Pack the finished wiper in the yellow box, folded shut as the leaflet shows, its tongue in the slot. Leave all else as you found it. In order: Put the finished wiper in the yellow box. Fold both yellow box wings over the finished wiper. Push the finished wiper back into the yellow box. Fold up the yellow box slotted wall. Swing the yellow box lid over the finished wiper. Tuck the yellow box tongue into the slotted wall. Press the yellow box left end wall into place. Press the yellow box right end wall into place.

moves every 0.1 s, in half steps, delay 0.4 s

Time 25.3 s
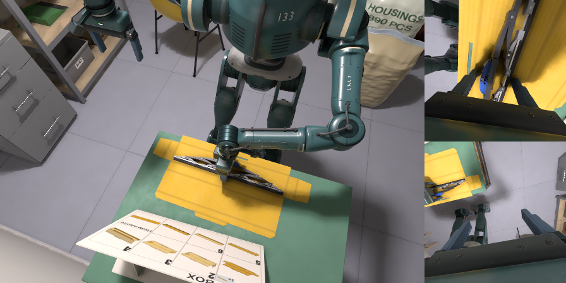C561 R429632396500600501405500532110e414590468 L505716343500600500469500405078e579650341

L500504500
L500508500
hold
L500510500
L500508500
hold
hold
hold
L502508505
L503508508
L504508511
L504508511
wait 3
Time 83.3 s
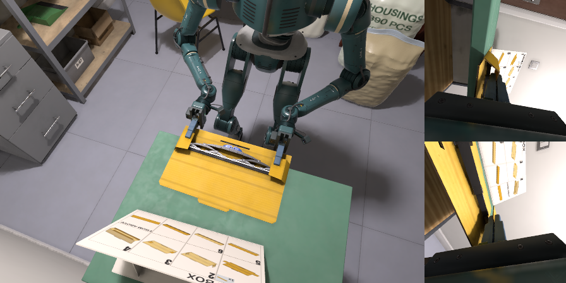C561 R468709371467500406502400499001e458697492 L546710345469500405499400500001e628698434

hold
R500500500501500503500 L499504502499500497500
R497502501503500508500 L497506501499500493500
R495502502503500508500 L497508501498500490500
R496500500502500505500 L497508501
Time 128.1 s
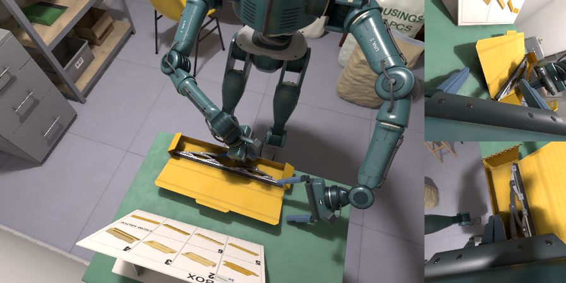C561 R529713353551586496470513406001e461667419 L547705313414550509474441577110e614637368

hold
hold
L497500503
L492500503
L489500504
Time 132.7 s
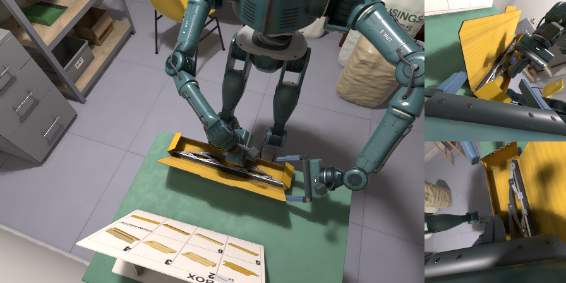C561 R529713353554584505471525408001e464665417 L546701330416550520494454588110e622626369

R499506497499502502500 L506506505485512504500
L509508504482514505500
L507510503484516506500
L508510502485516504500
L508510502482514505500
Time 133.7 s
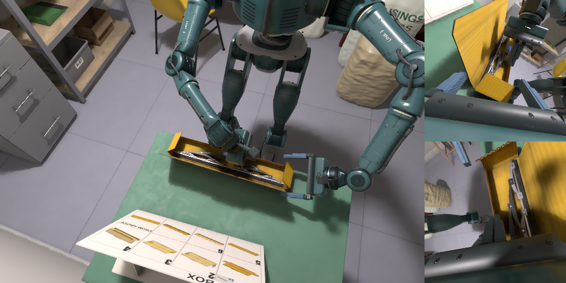C561 R529713353554584506471525408001e464665417 L550703334417550526515475596110e622627369

L501504503497502501500
L502508501494506504500
L502512501492506503500
L504514502490506502500
L504514502490506502500
L504514502492506503500
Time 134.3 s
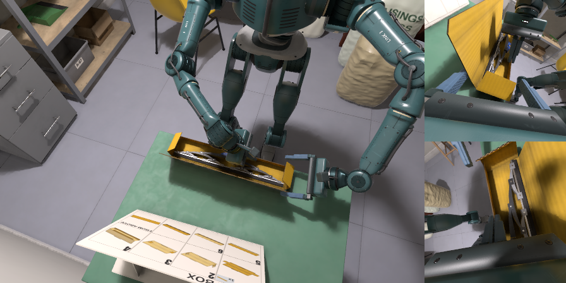C561 R529713353554584506471525408001e464665417 L551704334418550527520481596110e622627369

L502514501492506503500
L502514501493504501500
L502514501495504502494
R499504497497502501500 L504514502495504502500
R499504497495502502500 L504514502495504502500
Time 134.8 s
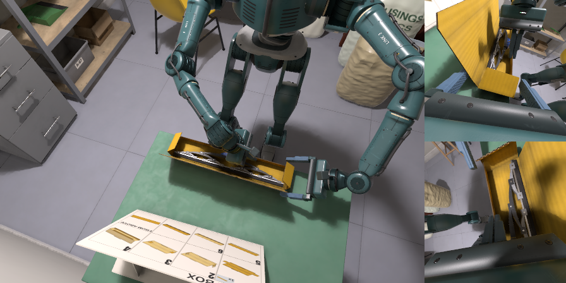C561 R529713353554584505471525408001e464665417 L551707334418550527525490596110e621630369

R499504497495502502500 L502512501496504500500
R499504497492502503500 L501514503497504501496
R499504497489502504500 L499514502497502501500
R499504497489502506500 L499514502
R499504497487502505500 L499512502498502499495
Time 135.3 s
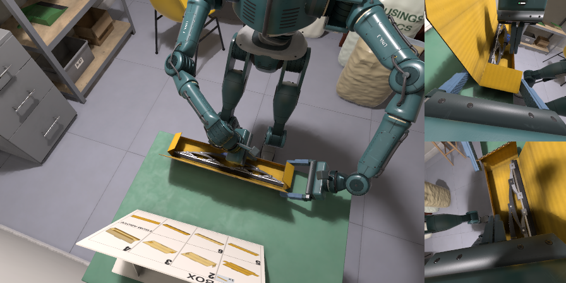C561 R529713353553584505471524407001e464666417 L552710334418550527529496596105e621632369

R498506499484502506500 L500512500
R502504501481502507500e480502510 L501512498
R500506500484502506500 L501510498
R500506500487500505500 L501508498
R500506500492500503500
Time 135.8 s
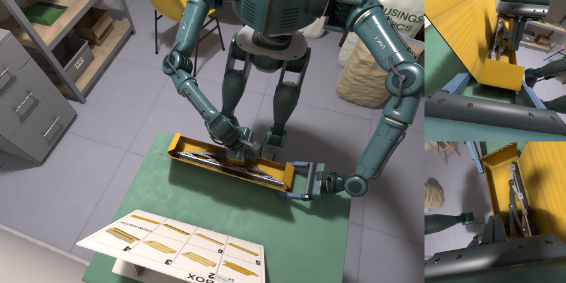C561 R529713353551586497470515406001e461667419 L552713334418550527530498595098e620634369

R501504498495502502500
hold
hold
R501506498500500500517
hold
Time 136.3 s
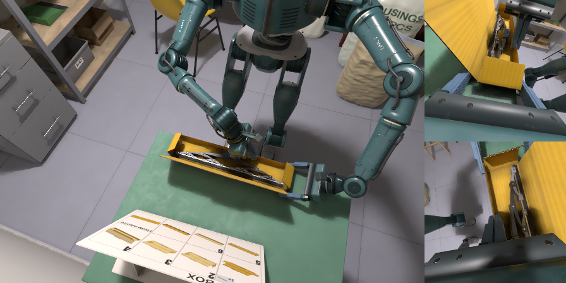C561 R529713354548587486470502405001e457667421 L552714334418550528531498595098e619635369

hold
hold
R499498497
R496488500500502504500
R491476500501502512500
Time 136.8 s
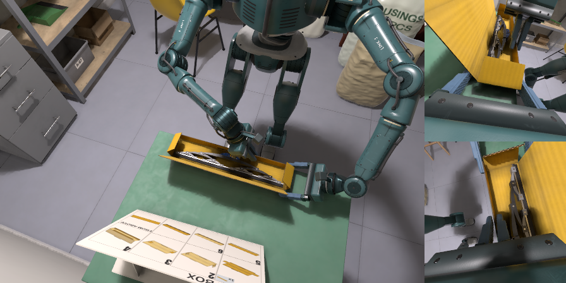C561 R529713354547587486469501405014e457667421 L552714334418550528531498595098e619635369

R487466500502500514500
R483458499502500514524
R478452499502500514500
R474446495502500514500
R471444491502500514500
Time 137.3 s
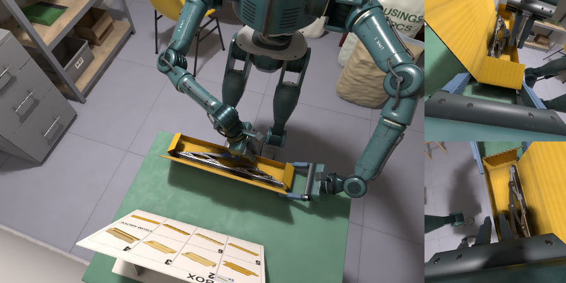C561 R528711354544589485468500405018e457666420 L552714334418550528531498595098e619635369

R466444487504502515500
R462444482504502515500
R459444479502500514500
R455444473502500514500
R454450466502500514500
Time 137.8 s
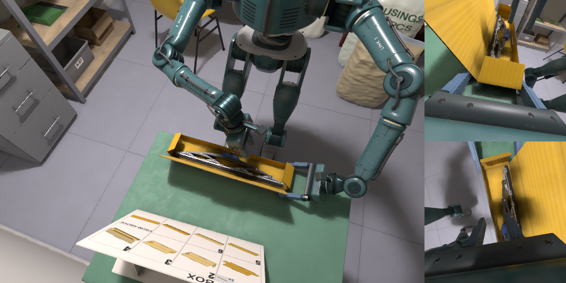C561 R522698353532594487468497405042e455657416 L552714334418550528531498595098e619635369

R451458458502500514500
R452468456502500514500
R453480454502500514500
R456490453502502514500
R462500454501502516500
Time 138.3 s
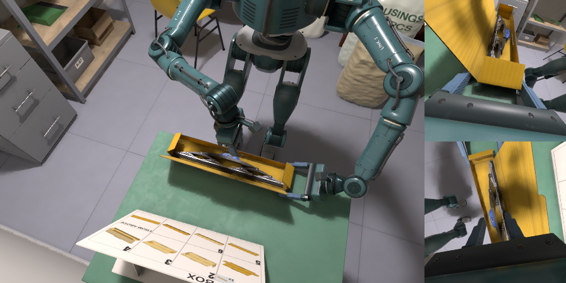C561 R511683347519598489468495405042e456645412 L552714334418550528531498595098e619635369

R469506457501500516500
R473512463501500516500
R478514470500500513500
R487510481500500509500
R495504491
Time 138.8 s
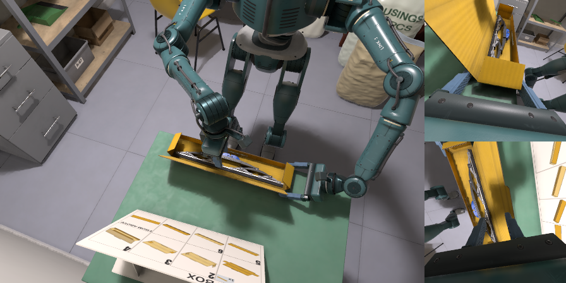C561 R499678335506599491468494405042e464636407 L552714334418550528531498595098e619635369

hold
hold
R500514500
R501530498
R500538500
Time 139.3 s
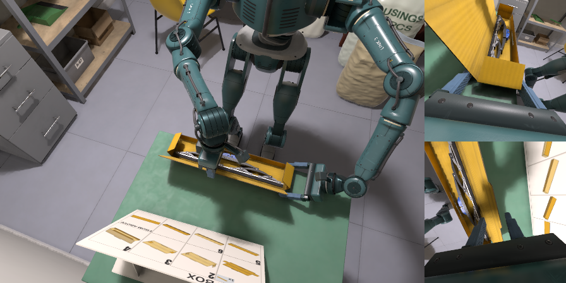C561 R494680329497600493469492405042e473633404 L552714334418550528531498595098e619635369

R500532500500500500490
R502520505499502502500
R503508512497500501483e475504506
R507500519497500501500
R507500523497500501491
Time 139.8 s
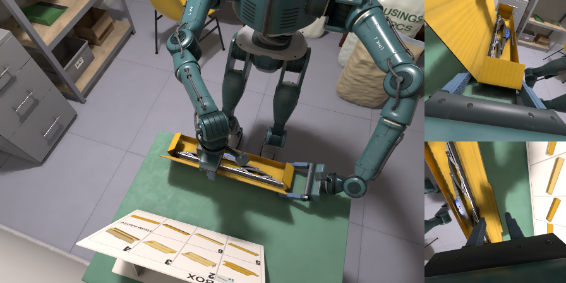C561 R494685329497600492469492405042e473635404 L552714334418550528531498595098e619635369

R509500524497500501500
R506500520497500501500 L499500497500498500500
hold
hold
hold
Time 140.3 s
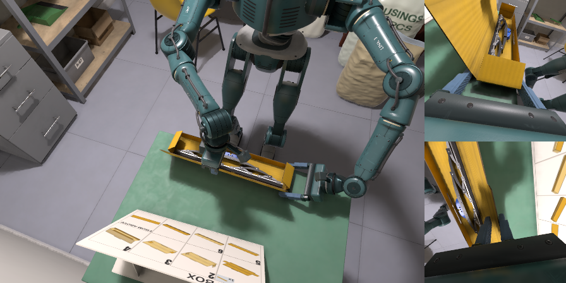C561 R495687332496599490469489406014e467637406 L552715334418550528531498595097e619635369

R500500500500500500485 L500500500500500500500
hold
hold
hold
hold
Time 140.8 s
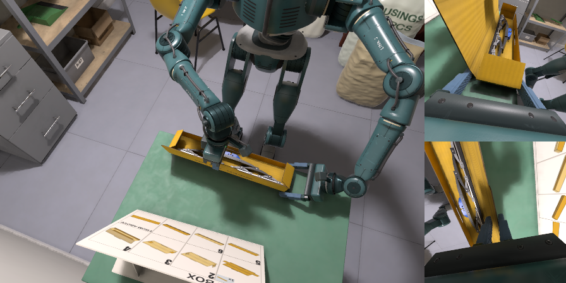C561 R496687335495599488469488406015e464638407 L552715334418550527531498595097e619636369

hold
R498502499497498501500
R499502502494498504500
R500502504489498506500
R501500507487498505500
R502502510487496505500
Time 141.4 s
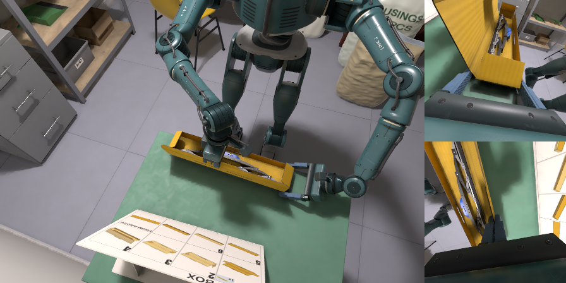C561 R496686335496599489468488406001e464638407 L552715334418550527531498595097e619635369

R503502508487496505500
R503502508486498507500
R503504508486498507500
R501504507486498507500
R501504507487496505500
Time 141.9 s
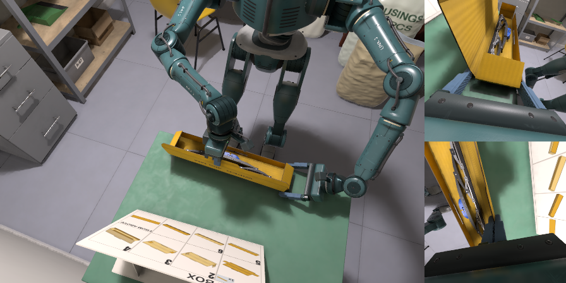C561 R497686336493598480469479407001e459640409 L552715334418550527531498595097e619635369

R500504509487496505500
R502504510487498505500
R503506508487498505500
R501506507487498505500
R503506508487496505500
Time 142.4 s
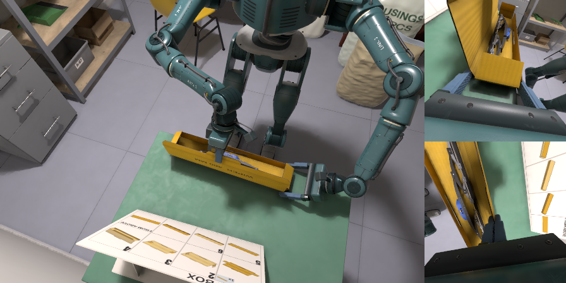C561 R497686338488594468470466411001e454641412 L552715334418550527531498595097e619635369

R503508508489496506500
R503508508489496504500
R503508508488498503500
R503508508488498503500
R503510508489496504500
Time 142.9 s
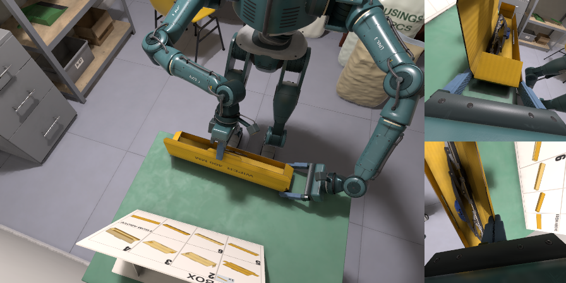C561 R498686340484589457472454416001e451643414 L552715334418550527531498595097e619635369

R501510507489496504500
R501510507489496504500
R500512509489496504500
R502512510489496504500e490504508
R502512510489498504500
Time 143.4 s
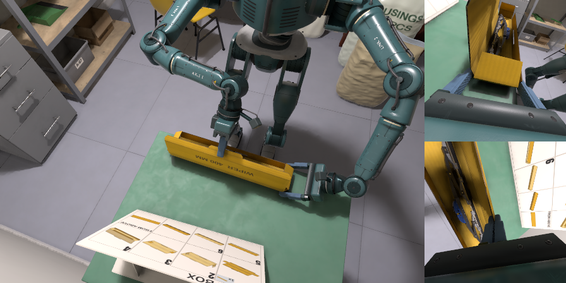C561 R499686342481583447473444422001e449644416 L552715334418550527531498595097e619635369

R501514507489498504500
R501514507489496504500
R501514507489496504500
R501514507489498504500
R501514507492498503500
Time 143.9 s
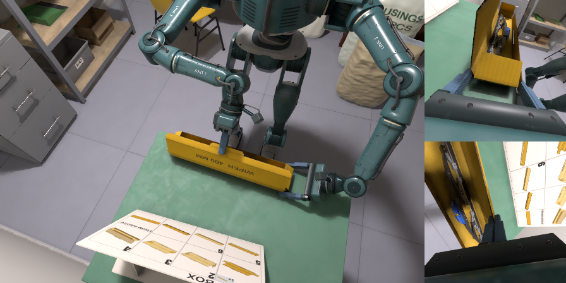C561 R500686344478576438476435428001e447645417 L553715334418550527531498595097e619635369

R501514507492496503500
R499514506491498505500
R499514506489498504500
R499514506489498504500
R499514506491498505500
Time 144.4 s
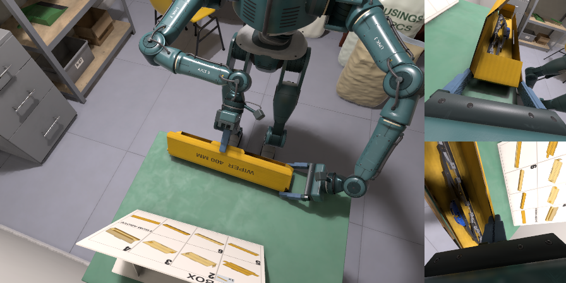C561 R500687346476568430478426436001e446647418 L552715334418550527531498595097e619635369

R499514506491498505500
R499514506491500505500
R499514506491500505500
R500514504491500505500
R500512504491500505500
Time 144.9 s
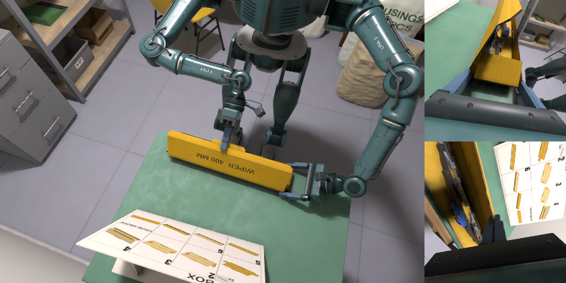C561 R501688348474559423481419444001e446650419 L552715334418550527531498595097e619635369

R499512506491500505500
R501514507492500503500
R501512507494500504500
R501512507494500504500
R501512507494500504500e505504498
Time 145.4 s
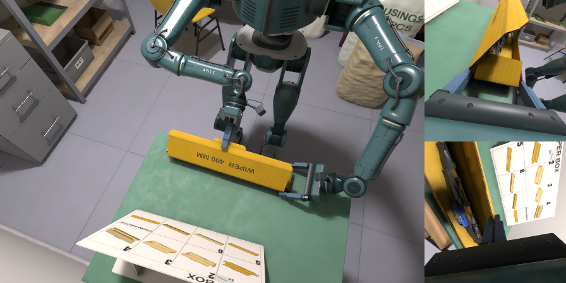C561 R501689350473550418484413452001e446653420 L552715334418550527531498595097e619635369

R500512509495502502500
R500510509495502502500 L500500500
R500512509494502504500
R501510507494500504500
R500508504
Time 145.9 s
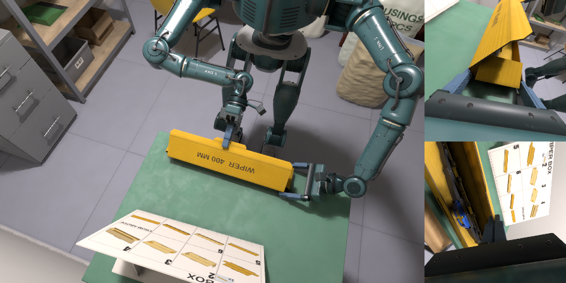C561 R502691352472543414487410459001e447655421 L552715334418550527530498595097e619635369

hold
hold
hold
R499504502
R500508504499502502500
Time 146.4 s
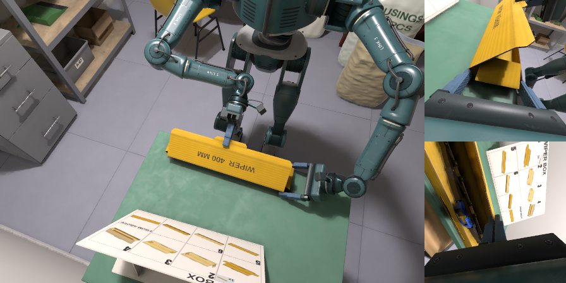C561 R502693354471537412489407465001e447657421 L552715334418550527531498595097e619635369

R501510507 L498500499499500502500
R501512507497500501500
R501510507
R501512507 L497498501
R501510507499500502500
R501512507497500501500 L497498501
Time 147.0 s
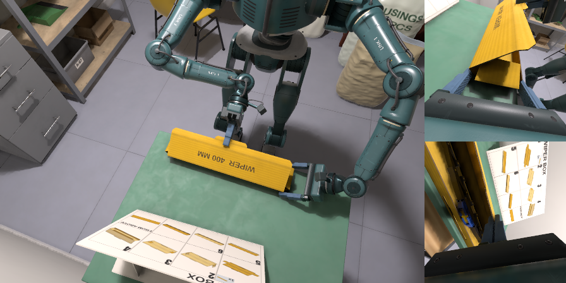C561 R503694355471537412489407465001e448657422 L552715334418550527531498595097e619636369

R503512508 L496500500
R504512506
R504512506 L497500501
R504514506 L497500501
R504514506
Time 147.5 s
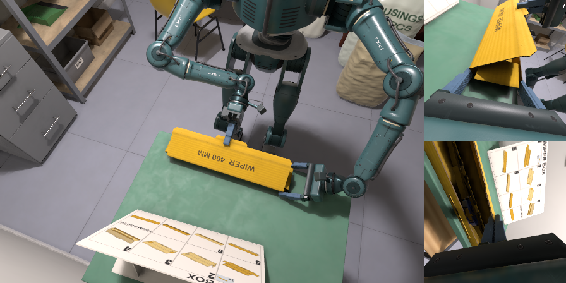C561 R503696357471534411489406468001e448659422 L552715334418550527530499595097e619636369

R502514505 L495500502
R502512505
R502514505
R505514504
R505514504
